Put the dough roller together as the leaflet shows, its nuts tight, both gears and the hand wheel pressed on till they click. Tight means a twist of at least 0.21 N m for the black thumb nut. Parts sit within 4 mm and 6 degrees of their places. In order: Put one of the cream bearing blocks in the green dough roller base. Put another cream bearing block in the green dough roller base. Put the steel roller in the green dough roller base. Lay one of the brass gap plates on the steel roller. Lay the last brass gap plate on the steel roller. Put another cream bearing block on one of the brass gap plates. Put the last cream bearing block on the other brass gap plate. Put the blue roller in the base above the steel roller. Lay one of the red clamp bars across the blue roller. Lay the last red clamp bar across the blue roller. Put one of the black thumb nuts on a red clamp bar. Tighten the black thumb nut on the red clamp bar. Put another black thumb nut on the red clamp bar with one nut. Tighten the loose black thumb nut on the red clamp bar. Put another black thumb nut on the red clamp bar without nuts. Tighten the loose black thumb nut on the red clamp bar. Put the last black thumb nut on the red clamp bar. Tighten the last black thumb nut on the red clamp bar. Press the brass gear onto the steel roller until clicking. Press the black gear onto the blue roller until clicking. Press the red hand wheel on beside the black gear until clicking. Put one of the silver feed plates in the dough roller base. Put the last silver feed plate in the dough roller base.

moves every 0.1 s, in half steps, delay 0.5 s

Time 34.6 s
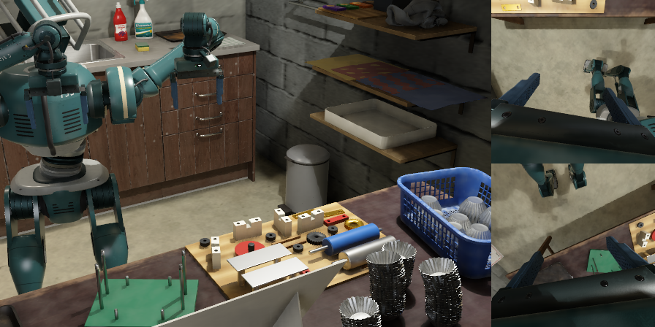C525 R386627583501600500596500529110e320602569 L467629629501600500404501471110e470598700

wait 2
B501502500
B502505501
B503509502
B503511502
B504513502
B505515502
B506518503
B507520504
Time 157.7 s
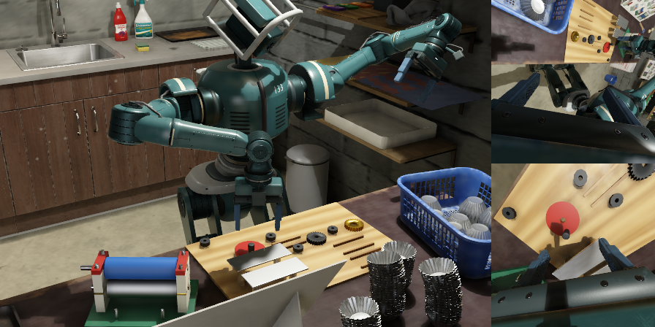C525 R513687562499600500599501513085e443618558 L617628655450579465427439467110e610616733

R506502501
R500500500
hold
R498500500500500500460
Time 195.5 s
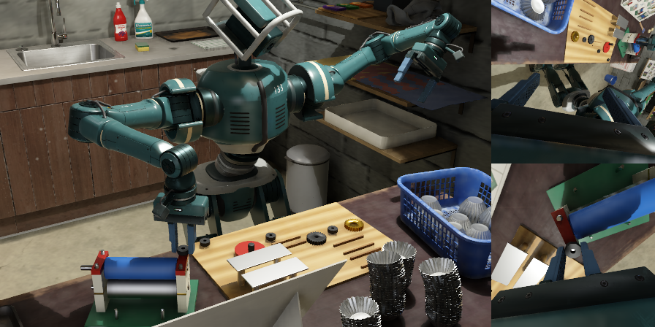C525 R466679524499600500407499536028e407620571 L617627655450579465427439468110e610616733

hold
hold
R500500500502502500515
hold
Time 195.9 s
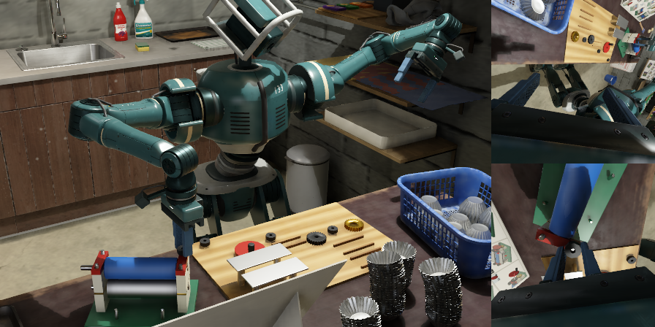C525 R466679524499600500446500584027e408619571 L617628655450579465428439467110e610616733

hold
hold
R500496500
R506476507
R514456518500496500500
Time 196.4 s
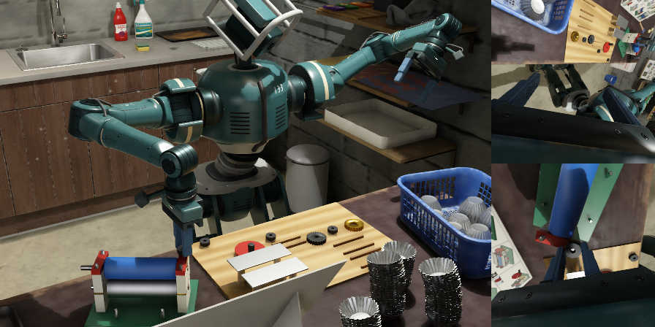C525 R466679524500600500448500585034e408619571 L617628655450579465427439468110e610616733

R538462547498474500500
R562484577500448500500e512482498
R575504591500430500500
R578516592500420500500
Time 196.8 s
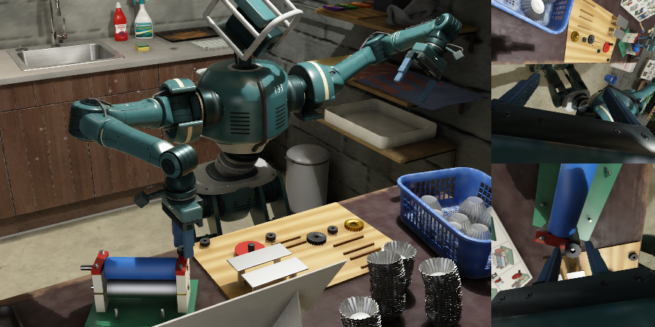C525 R466679524500600501448499585041e408619571 L617628655450579465427439468110e610616733

R573522587500416500500
R570524586502414500500
R568528584502414500500e551492478
R570530584502414500500e558492476
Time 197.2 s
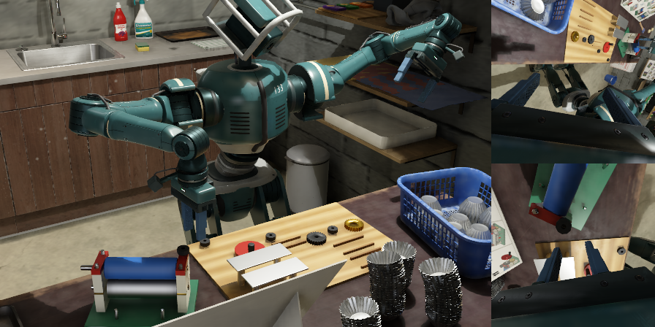C525 R473672534500600500433500574041e409616571 L617627655450579465427439468110e610616733

R570532582500416500500e568498474
R570536584500416500500e578502474
R570542586502418500500e589506476
R568550584502424500500e598512480
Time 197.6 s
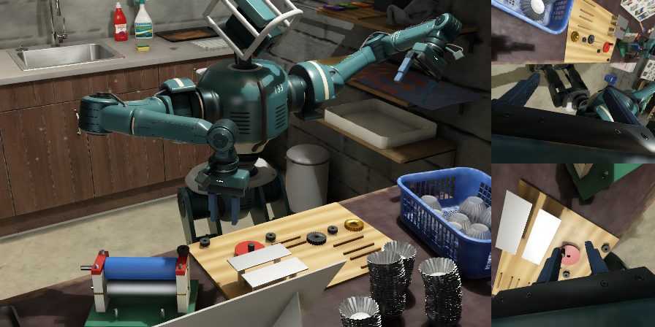C525 R489676553500600499402500522041e416615567 L617628655450579465427439468110e610616733

R557556568502446498500
R540554547500470498500
R519536523
R506512507500498500500
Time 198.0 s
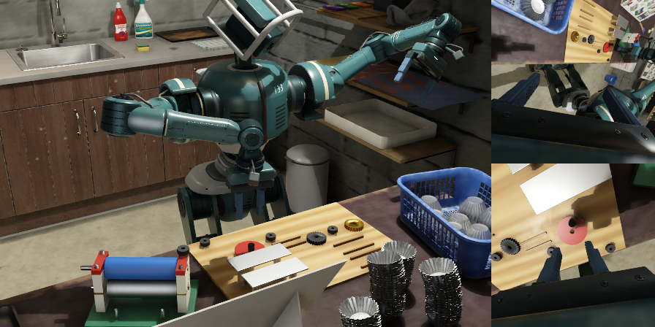C525 R504683571499600499409499459041e432614562 L617628655450579465427439467110e610616733

hold
hold
R500524498
R500546498
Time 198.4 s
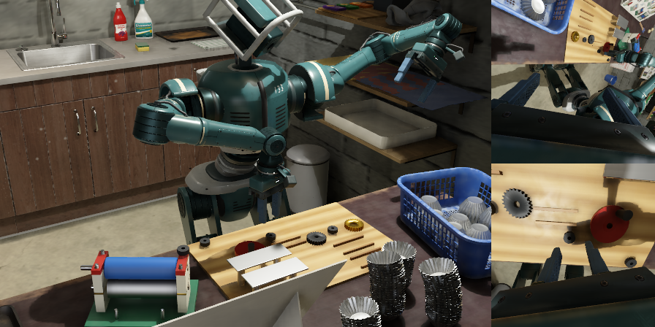C525 R516695586500600500434500425041e451618558 L617628655450579465427439467110e610616733

R500552500
R500546500
R500536500
R500524500
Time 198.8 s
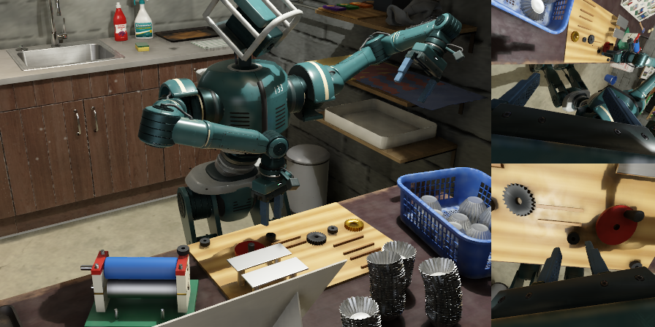C525 R517696586500600500434500425041e451618558 L617628655450579465427439468110e610616733

R500512500
hold
hold
R500500500500500500460
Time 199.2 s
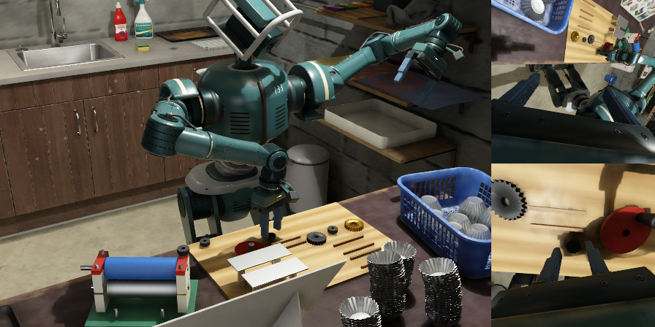C525 R517706586500600500434500425041e453624557 L617628655450579465427439468110e610616733

R500500500500500500460
R500500500500500500461
hold
hold
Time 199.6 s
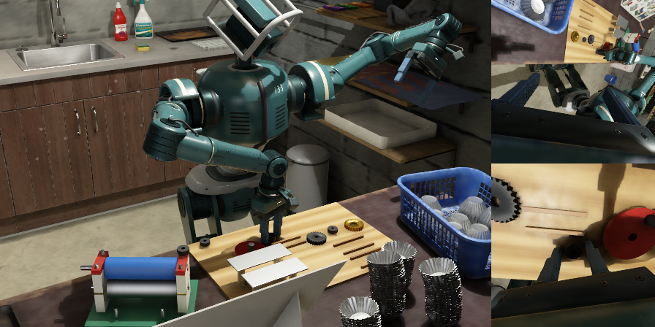C525 R517709586500600500434500425041e454626557 L617628655450579465427439468110e610616733

hold
R500496500
R500484500
R500468500
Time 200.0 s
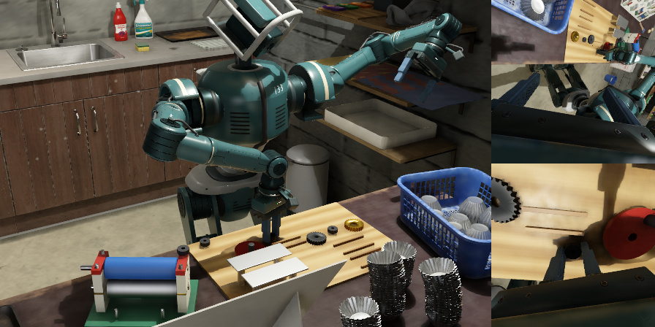C525 R517709586500600500434500425027e454626557 L617628655450579465427439468110e610616733

R500452500
R500442500e489464506
R500442500e487464507
R500452500e491474506
R500472500502500500500e493486504
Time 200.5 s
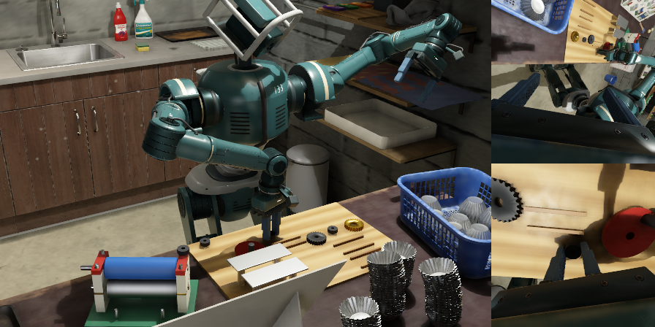C525 R517707586500600500434500425027e454625557 L617628655450579465427439468110e610616733

hold
hold
hold
R482490473500478500500
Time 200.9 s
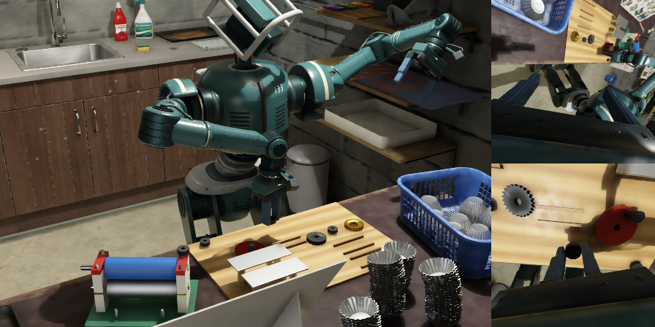C525 R517695586500600500434500425027e451618558 L617628655450579465427439468110e610616733

R462480444500452500500
R448474425500432500500
R445472421500422500500
R445472421500416500500
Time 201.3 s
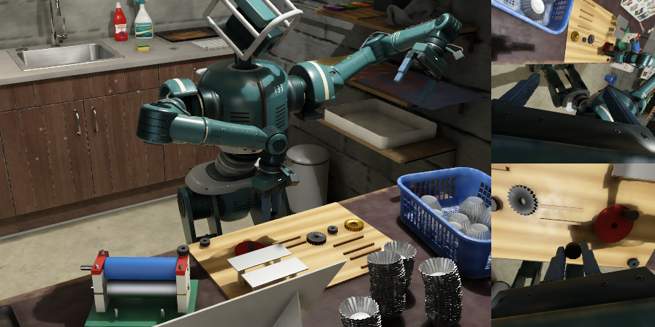C525 R517693586500600501434501425027e450617558 L617628655450579465427439468110e610616733

R448472425498414500500e436502517
R450474426498412500500e446500517
R453474430500414500500
R454476432500414500500
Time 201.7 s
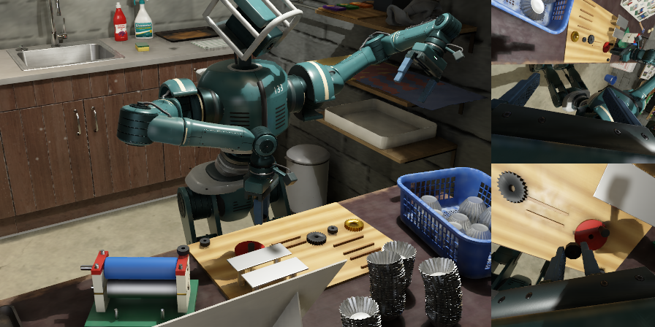C525 R508689574500600501466501406027e439617559 L617627655450579465427439468110e610616733

R454476432498414500500
R453476430498414500500
R453476430500414500500e480500510
R453476430500414500500
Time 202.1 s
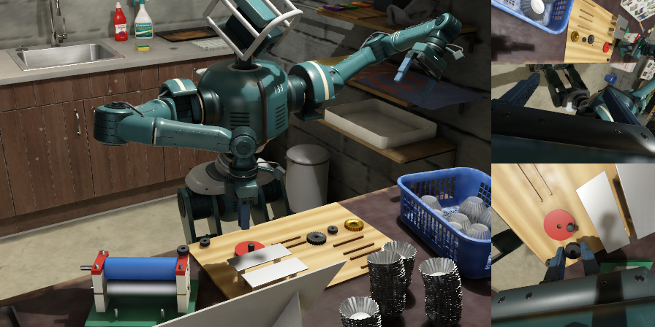C525 R497683558500600500529500404027e424619562 L617627655450579465428439468110e610616733

R450476426498414500500
R448478423498412500500
R445480419498414500500
R442488416498418500500
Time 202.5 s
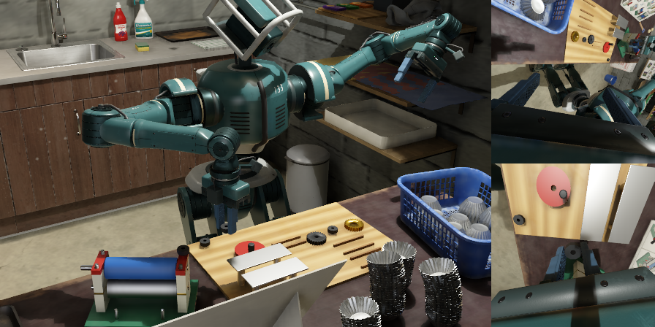C525 R487678543500600500580500440027e417621565 L617628655450579465428439468110e610616733

R443498418498428502500
R459516439498454502500
R476530462e505504497
R491524484500496500500
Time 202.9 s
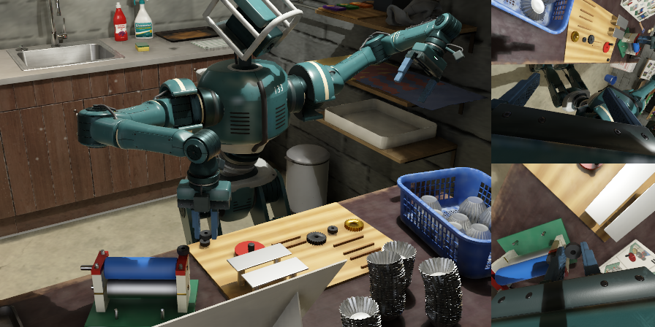C525 R476673527501600501600499500027e414622567 L617628655450579465427439468110e610616733

hold
hold
hold
R500500500
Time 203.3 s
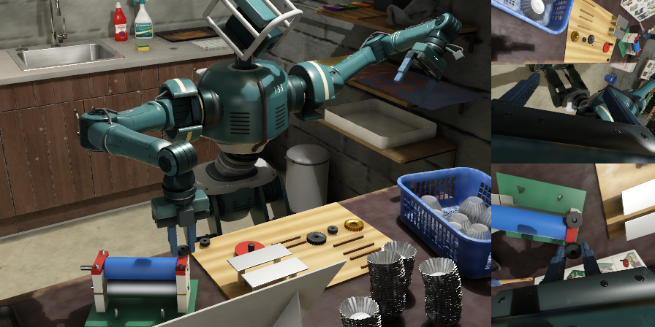C525 R466675511500600501591500541027e415624565 L617628655450579465427439468110e610616733

hold
R500502500
R500508498498500500500
R500510498
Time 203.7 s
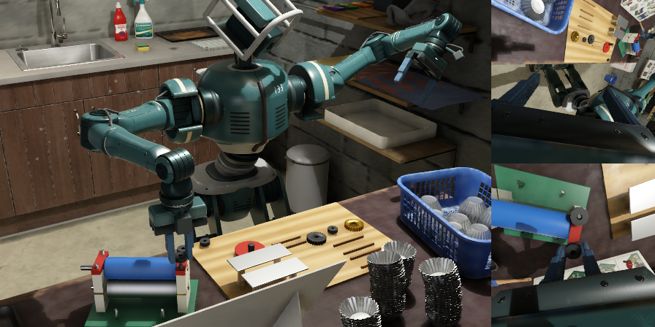C525 R465676510500600501591500541027e415624565 L617628655450579465427439468110e610616733

R500510498
R500510498
R500512500
R500510500
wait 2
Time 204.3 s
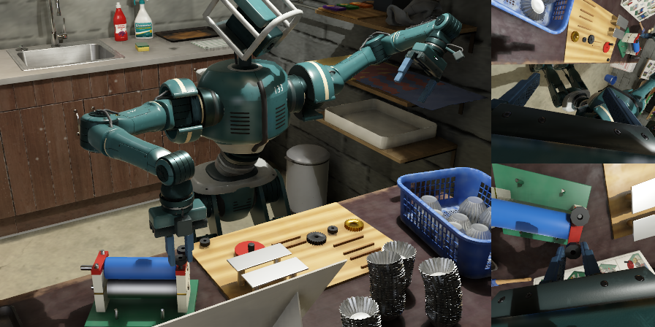C525 R465677510500600500591500541027e415624565 L617628655450579465427439468110e610616733

R500508500500546500500
R500508500500594500500
R498508500500614500500
R498508500502616498500
R498508500502614498500e500494500
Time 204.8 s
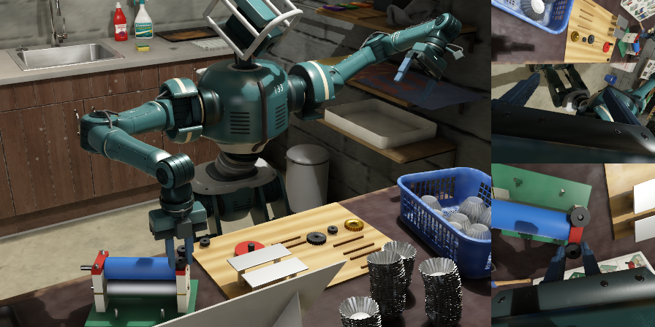C525 R465679510500600500591500541027e415625565 L617628656450579465428439468110e610616733

R498508502500614500500
R498508502500616500500
R500508502502616500500
R501508504502616500500
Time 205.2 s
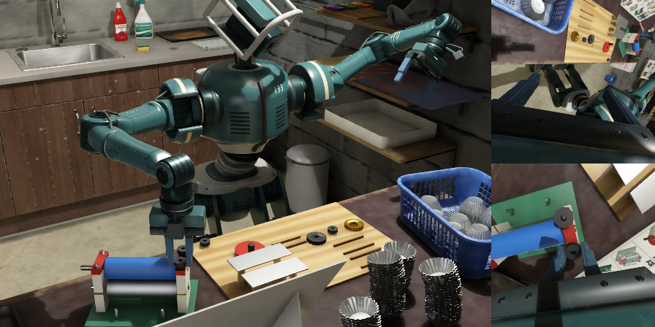C525 R465679510500600500599500488027e415625565 L617628656450579465427439468110e610616733

R501508504502616500500e502494500
R501508504502614500500
R501506504502614500500
R501506504502616500500
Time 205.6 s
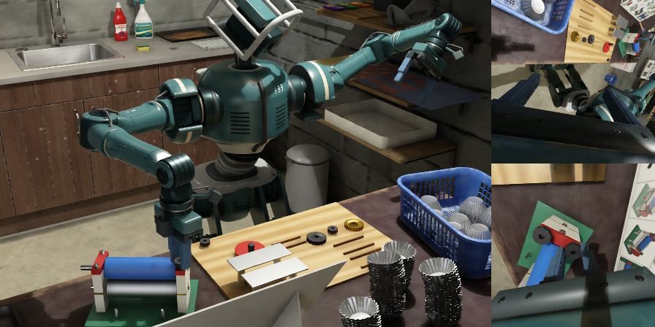C525 R465679510500600499558499418027e415624566 L617628655450579465427439468110e610616733

R503506504502614500500
R503506504502614498500e502494500
R503506504502614498500
R503506504502616500500
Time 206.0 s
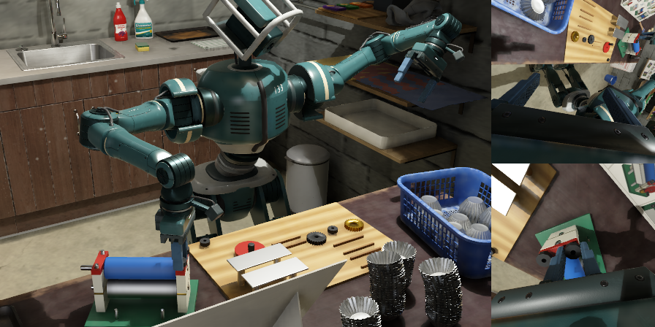C525 R465679510500600499477499403027e415623566 L617628655450579465427439468110e610616733

R505506503502614500500
R504506501502614498500
R504506501502614498500e504492499
R504506501502616498500
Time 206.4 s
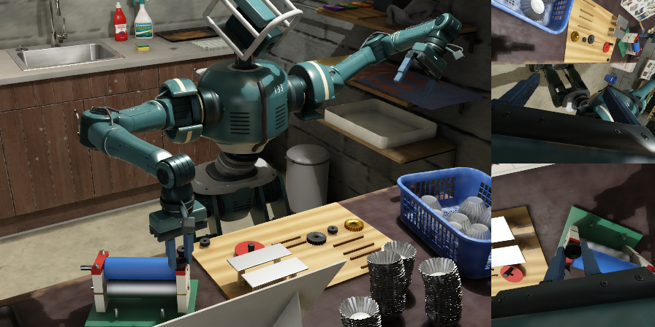C525 R465679510500600499412499453027e415622566 L617628655450579465427439468110e610616733

R504506501502616498500
R504506499502614498500
R504506499502616498500
R502506500500616500500
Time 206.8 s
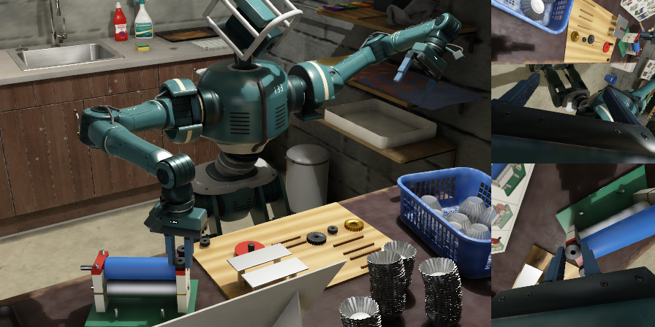C525 R465679510499600500406500534027e415622566 L617627655450579465427439468110e610616733

R502506500500608500500e500492502
R502506500500568498500
R502506500500526498500
hold
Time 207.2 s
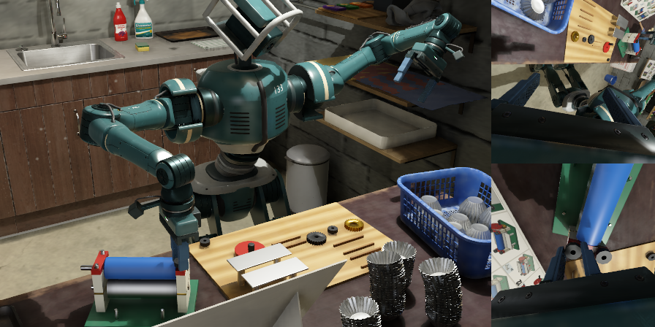C525 R465679510500600500464500593027e416620566 L617627656450579465427439468110e610616733

hold
R502506500500500500515
R502506500500500500507
hold
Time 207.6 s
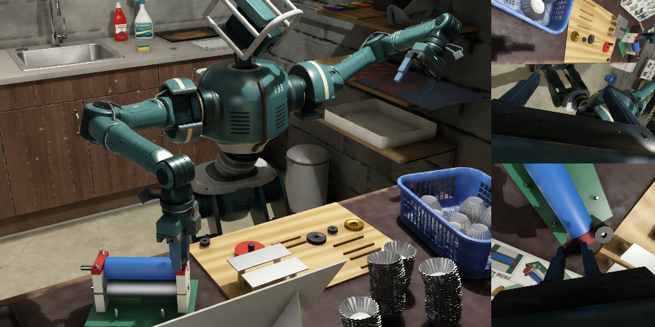C525 R465679510500600500533500594027e416619566 L617628656450579465427439468110e610616733

hold
R500498500500492500500
R502496500500452500500
R502494500500410500500
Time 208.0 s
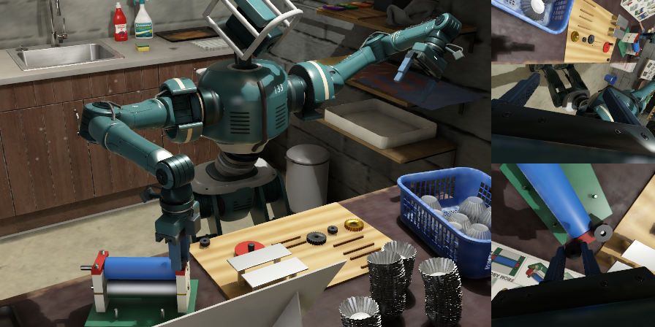C525 R466680510500600500536500593032e416619566 L617628656450579465427439468110e610616733

R500496500500392500500
R498498502500388500500
R498498502500384500500e500498500
R500498500500386500500
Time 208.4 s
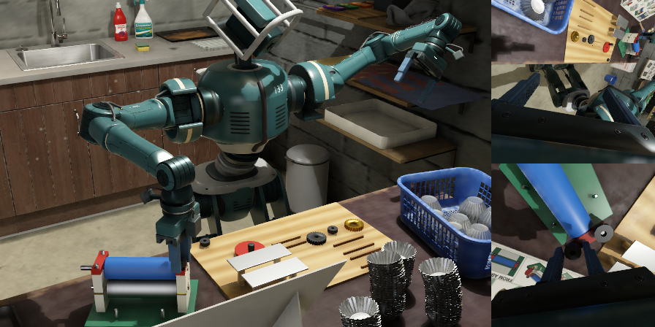C525 R466680510500600500533500594034e416619566 L617627655450579465427439468110e610616733

R500498500498386500500
R498500500498386500500
R498498500500386500500
R500500500500386500500
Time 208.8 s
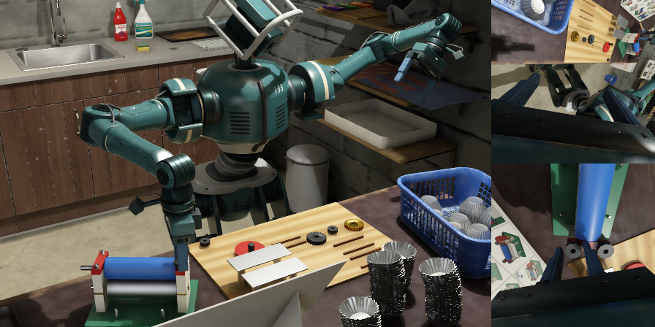C525 R466679510500600500461500592034e416621566 L617628655450579465427439468110e610616733

R500500500500386500500e500500500
R500500500500386500500
R502498500498386500500
R500500500498386500500
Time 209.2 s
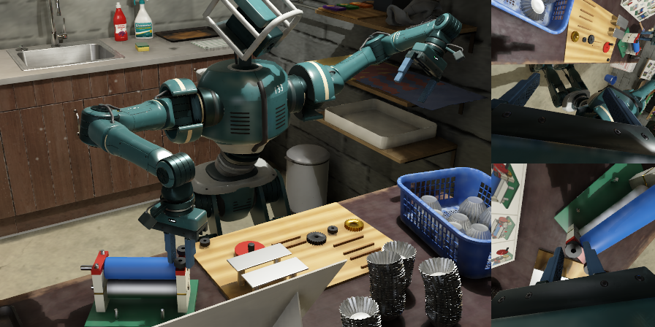C525 R466678510500600500405500532034e415621566 L617628655450579465427439468110e610616733

R500502500500386500500
R500502500500386500500e500502500
R500500500500386500500
R500498500500386500500
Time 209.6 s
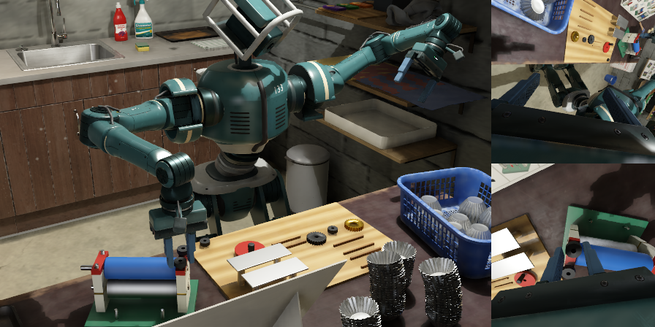C525 R466678511500600500413500450034e415622566 L617628655450579465428439468110e610616733

R500500500500388500500
R500502500500386500500e500500500
R500500500500386500500
R500498500498386500500
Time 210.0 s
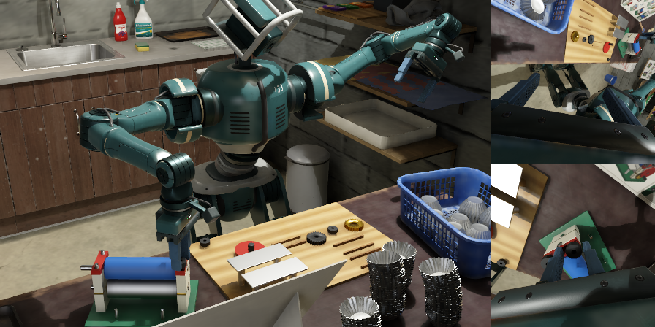C525 R466679510500600500479500402034e415623565 L617628655450579465427439468110e610616733

R500500500498386500500
R500502500500386500500
R500500500500386500500e504498497
R500500500500394502500
